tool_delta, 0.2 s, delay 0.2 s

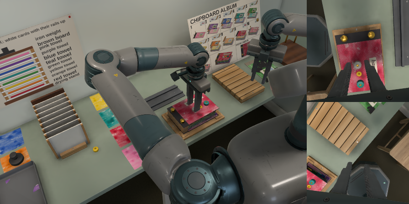R 373 801 847, 0 100 0, 88 0 -48, 32. L 107 872 784, 0 100 0, -52 0 85, 36. Camera 966, -5 73 68, 100 7 0

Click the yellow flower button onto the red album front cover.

R499499500500500500500 L601522486500503528500
